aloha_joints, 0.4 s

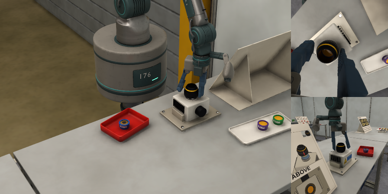R joints -4 31 117 0 31 54, 507 31 110, 0 0 -100, 77 64 0, 68. Torso joints 255. Base. Camera 1738 -910 1082, -73 42 -54, 50 86 -1
[-0.065, 0.544, 2.045, -0.006, 0.549, 0.948, 0.76, 0.255, 0.000, 0.000, 0.000]

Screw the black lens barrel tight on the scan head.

[-0.081, 0.535, 2.064, -0.007, 0.537, 0.677, 0.76, 0.255, 0.000, 0.000, 0.000]
